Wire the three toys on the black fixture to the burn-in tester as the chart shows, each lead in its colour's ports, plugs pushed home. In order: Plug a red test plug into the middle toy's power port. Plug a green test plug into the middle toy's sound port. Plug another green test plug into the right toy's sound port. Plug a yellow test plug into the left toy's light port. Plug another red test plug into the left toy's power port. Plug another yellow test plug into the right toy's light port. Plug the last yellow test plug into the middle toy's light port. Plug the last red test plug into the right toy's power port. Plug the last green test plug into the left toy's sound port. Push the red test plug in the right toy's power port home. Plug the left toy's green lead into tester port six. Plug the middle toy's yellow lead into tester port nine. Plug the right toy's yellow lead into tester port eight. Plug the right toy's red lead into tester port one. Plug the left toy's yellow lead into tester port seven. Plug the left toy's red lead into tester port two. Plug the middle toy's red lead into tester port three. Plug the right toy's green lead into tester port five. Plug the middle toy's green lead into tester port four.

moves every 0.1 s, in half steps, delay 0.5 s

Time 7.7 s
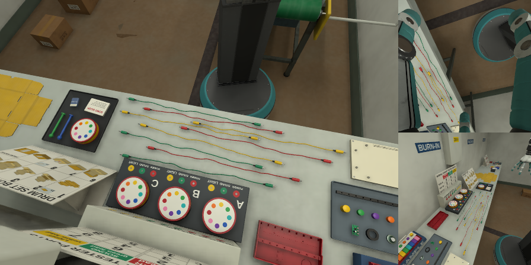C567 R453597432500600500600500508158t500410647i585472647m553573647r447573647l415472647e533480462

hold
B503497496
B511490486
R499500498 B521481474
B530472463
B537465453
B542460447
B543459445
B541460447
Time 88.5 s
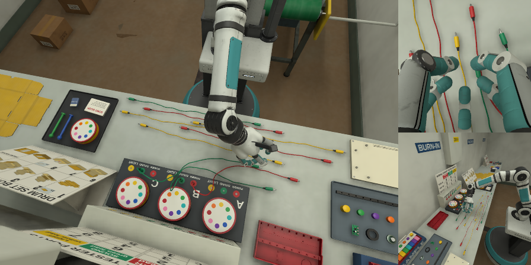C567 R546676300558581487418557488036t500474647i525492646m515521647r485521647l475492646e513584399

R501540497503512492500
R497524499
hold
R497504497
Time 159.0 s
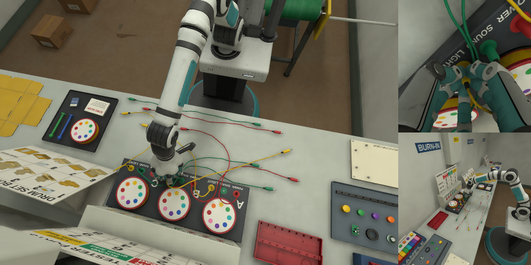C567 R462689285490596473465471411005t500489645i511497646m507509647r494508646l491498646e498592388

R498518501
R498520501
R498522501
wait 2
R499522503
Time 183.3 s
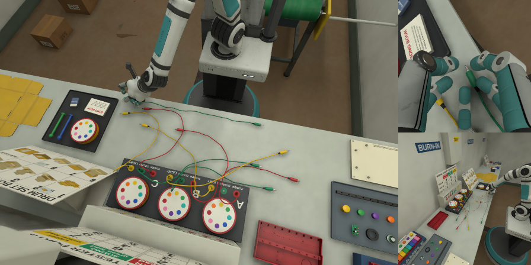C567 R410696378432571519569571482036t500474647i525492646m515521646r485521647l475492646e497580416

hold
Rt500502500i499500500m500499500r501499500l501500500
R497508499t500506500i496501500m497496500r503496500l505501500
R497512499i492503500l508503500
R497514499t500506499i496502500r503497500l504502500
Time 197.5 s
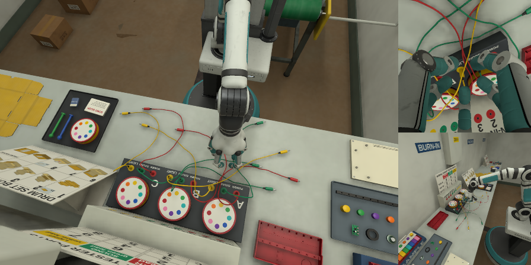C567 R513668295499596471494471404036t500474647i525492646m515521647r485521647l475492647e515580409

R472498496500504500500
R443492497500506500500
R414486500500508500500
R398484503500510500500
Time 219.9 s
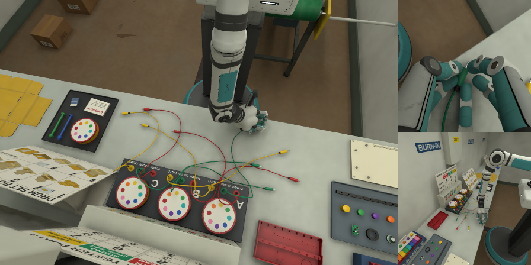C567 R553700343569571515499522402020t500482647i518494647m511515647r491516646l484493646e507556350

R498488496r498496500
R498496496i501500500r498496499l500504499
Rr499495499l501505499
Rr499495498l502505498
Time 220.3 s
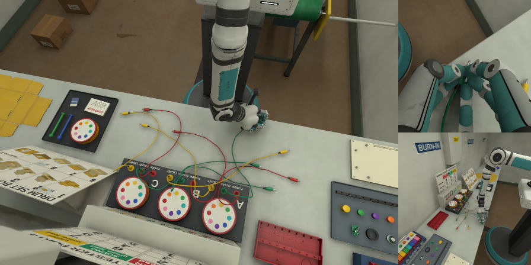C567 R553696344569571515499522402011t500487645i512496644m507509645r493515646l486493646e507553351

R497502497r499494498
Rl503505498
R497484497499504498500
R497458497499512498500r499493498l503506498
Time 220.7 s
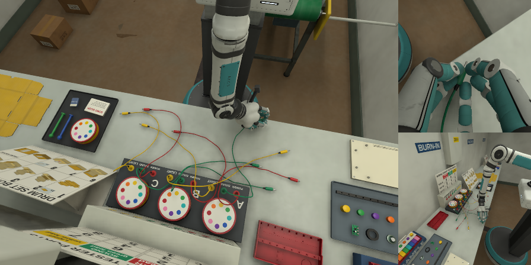C567 R553693344569571515499522402018t500484647i515495647m510513646r490515648l483493648e507550352

R490430497499522498500r499493497
R483412496499530498500l504506497
R468416491500538496500r500492497
R455434484500542494500l504507497
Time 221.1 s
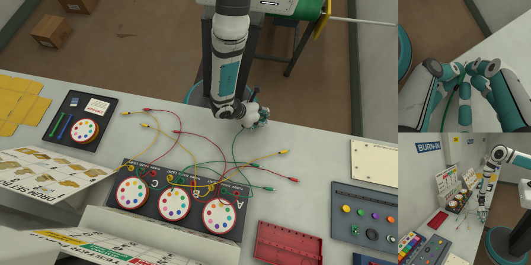C567 R553692344569571515499522402018t500484647i515495646m510513647r490515648l483494647e507549352

R442452478500546494500l504507497
R435464479498548496500r499492497
R433472478498546496500l505507497
R431476474498546496500r499491496l505508497
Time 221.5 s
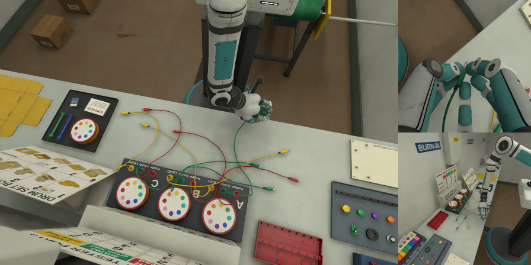C567 R552681343571570506487521403018t500484647i515495646m510513647r490515647l483494647e505535359

R430480470498548494500
R426482467498548494500
R425486464498546496500
R425488459498546496500l505509496
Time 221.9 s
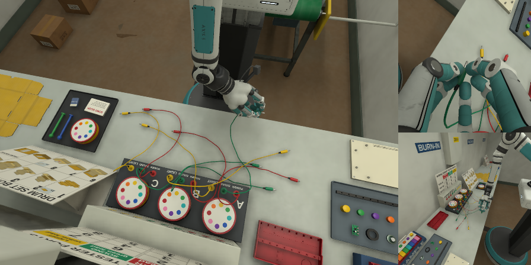C567 R541665339570568478453521414017t500484647i515495646m510513647r490515647l484494647e496524368

R426492457498546496500r499490497
R424494451498544496500
R423496443498542496500l505509496
R422498437498542496500
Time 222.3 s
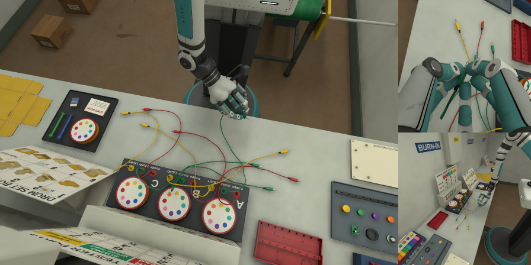C567 R525660333560565454427523436017t500484647i515495646m510513647r491514647l484494647e488520374

R423500432498540496500r499489496
R423502428499538498500l505510496
R425508421499536498500
R426512418499534498500
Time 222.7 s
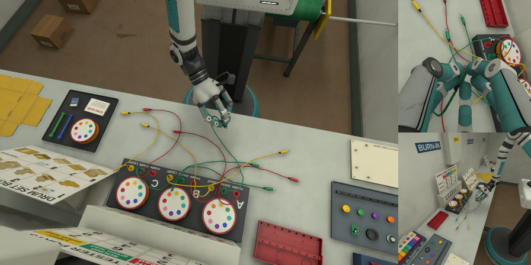C567 R509657324543563435410525464017t500484647i515495646m510513647r491514647l484494647e484519377

R427514415499532498500r499489495l506510496
R428512413498530496500l506511496
R432514411498530496500r499488495
R433518410499530498500l506511495
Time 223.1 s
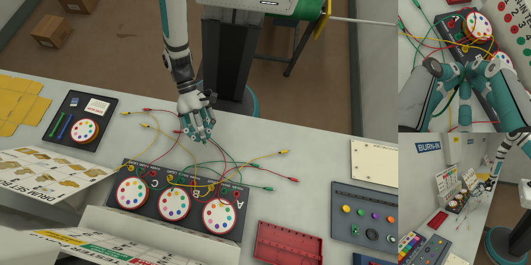C567 R492657309523562425404527492017t500484647i515495646m510513647r491514647l484494647e483521376

R437524409499530498500
R439530408499530498500r498488495
R450534414500526500500l505511495
R463536424498518501500
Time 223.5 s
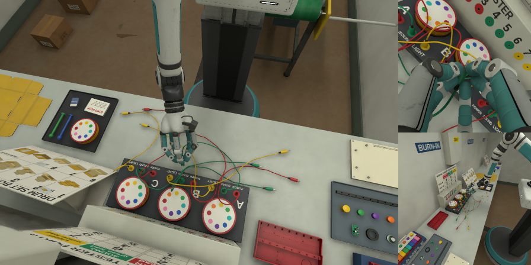C567 R477658294508561421405529513017t500484647i515495646m510513647r491514647l484494647e482527371

R478532440498512501500r498487496l505512495
R485528458500508500500
R492518475
hold
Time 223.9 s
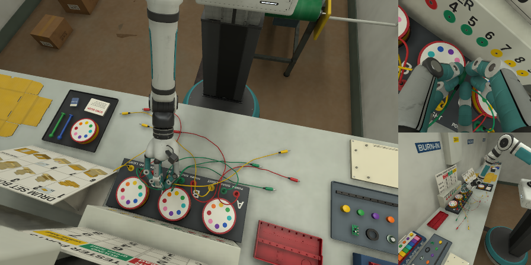C567 R461663272489561421412531536017t500484647i515495646m510513647r491514647l485494647e483537364

hold
R498504490502498499500r497486495
R498502484504498498500l505513495
R495502483504498498500r497486494
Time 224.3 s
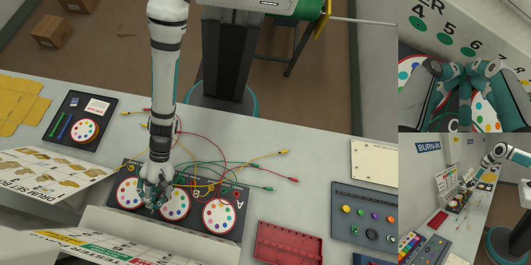C567 R455669260480560423417531545017t500484647i515495646m510513647r491514647l485494647e484548359

R494504485
R493502488
R494502490
R495502489
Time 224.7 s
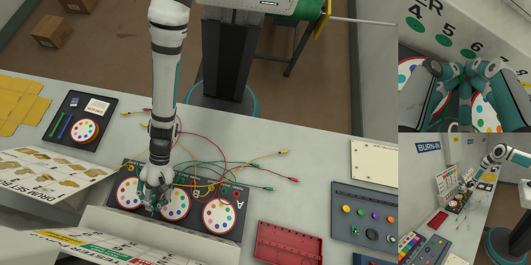C567 R455670259481561423417531546017t500484647i515495646m510513647r491514647l485494647e484549358

R495502489l506514495
Rr497485494
hold
hold
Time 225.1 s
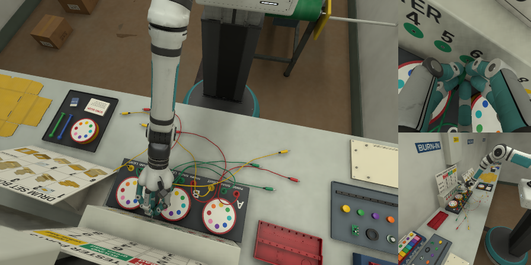C567 R455670256481562424416530545017t500484647i515495646m510513647r491514647l484494647e484550358

Rl507514494
hold
R494504496
Rr498484494l507514493
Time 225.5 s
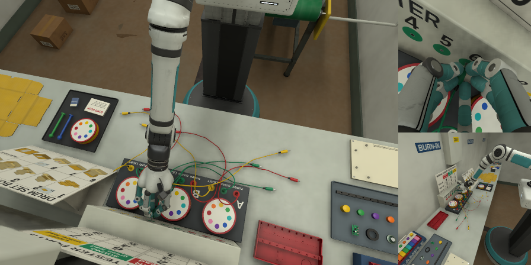C567 R455669255481562424416530546017t500484647i515495646m510513647r490514647l484495647e484551358

Rl508514493
hold
Rr498484493
R495504493
R494502491
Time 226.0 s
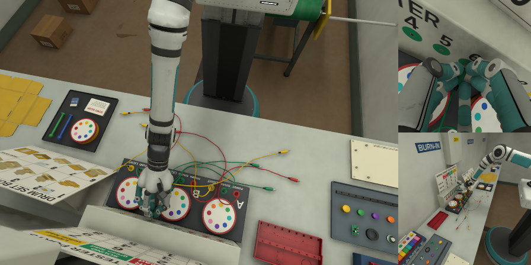C567 R455669255481562424416530545017t500484647i515495646m510513647r490514647l484494647e484551358

R494500490r498484493
R491498489496500500500l508515493
R491500489490500502500r498483493l509515493
R494502490484500502500
R494504491480500504500l510515492
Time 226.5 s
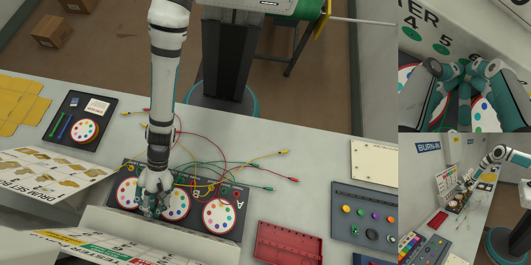C567 R455669255481562424416530546017t500484647i515495646m510513647r490514647l484494647e484551358

R494504491478500505500
R494504491481500506500r499482492
R494502490486500503500
Rl511515491
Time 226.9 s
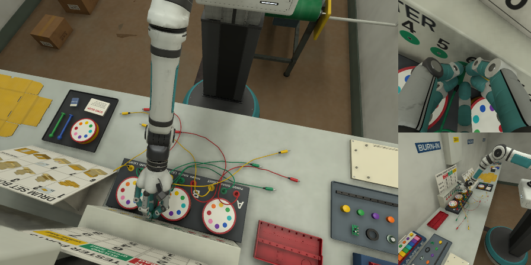C567 R454668254481561423416531545017t500484647i515495646m510513647r490514647l483495647e484551358

hold
Rl512515491
R496502491t500498500i502499500m501501500r498483492l511514491
R497504493496500502500t500495500i505498500m503504500r496486492l507513491
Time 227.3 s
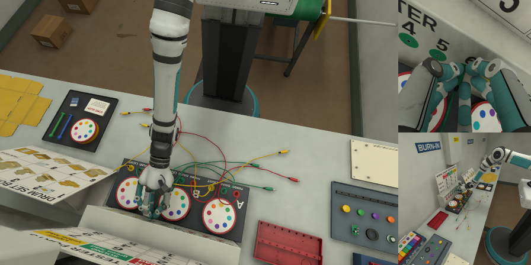C567 R454669254479549415415534540017t500484647i515495646m510513647r490514647l483495647e483555357

R497506497493498505500t500491500i508497500m505507500r493490492l503511491
R497510499490498506500t500492500i508498500m505507500r491492493l500511492
R501516502487498510500r492493494l500510493
R502522506485498510500r493493496l501510495
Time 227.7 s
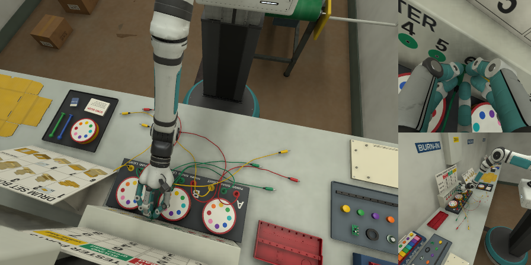C567 R454669254479547414415535540017t500484647i515495646m510513647r490514647l483495647e483556357

R503528507485498510500r493494498l500510497
R501532508489498509500r492494499l499509498
R504534509494498507500r491495501l497509500
R501530508497498503500r489497502l495509501
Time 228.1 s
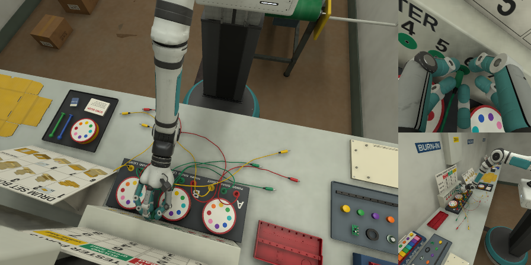C567 R454669254478541411413534537030t500475647i523493646m514519646r487516644l480494644e483558357

Rr499504503l495506502
Rr503506503l497504502
Rr504506502l497501502
Rr502502501l499498502
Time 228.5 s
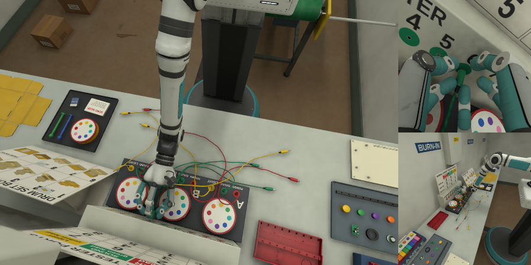C567 R455672255477530407410530532032t500474647i525492646m516521646r485514642l481496641e483565355

Rr503502501l499495502
R498506496l500493502
R498508496l501491501
Rl501492501
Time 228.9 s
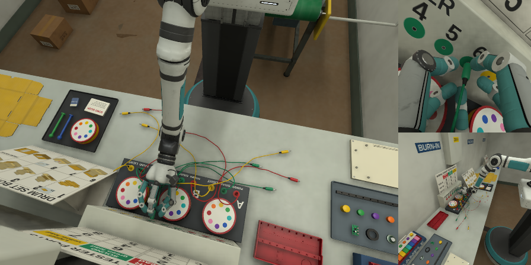C567 R455674256477528407410529531036t500474647i525492646m516521646r481518646l474504644e482567355

Rl501494501
Rl501496500
hold
Rt500504500i497501500m498498500r502497499l504502499
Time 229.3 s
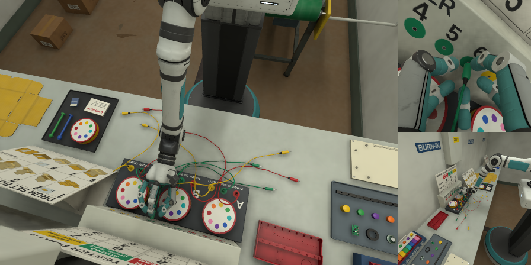C567 R455674255477528407410529531036t500474647i525492646m516521646r484521647l474498646e483567355

Rt500505500i496501500m497496500r503495500l505504500
Rt500505500i496501500
Rt500505500i495501500m497496500r503496500l505503500
Rt500505500i495501500m497496500r504496500l505502500
Rt500505500i495501500m497496500r504496500l506502500
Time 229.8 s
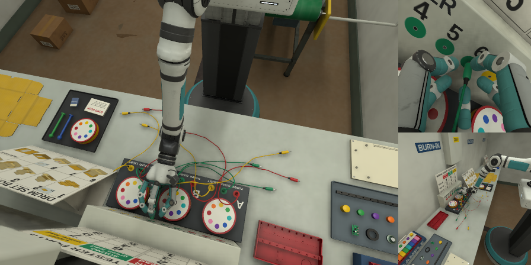C567 R455674255477528407410529531036t500474647i525492646m516521646r485521647l476490647e483568355

Rt500505500i495502500m497496500r503495500l506502500
Rt500505500i495502500m497496500r503495500l506502500
Rt500505500i495502500m497496500r503495500l506502500
Rt500505500i499501500m497496500r504495500l506502500
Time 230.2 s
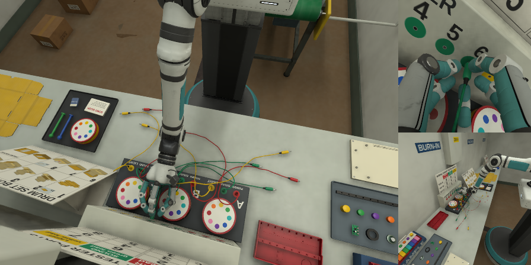C567 R455674255477528407410529531026t500480647i521493647m513517647r488516647l480493647e483568355

Rt500506499m496495499r503496499l507502500
Rt500500499m500499499r501499498l509503500
R497504493t500508496i488504495m493491494r508489493l513504493
R495502489t500520487i473509482m484478481r517476480l528508477
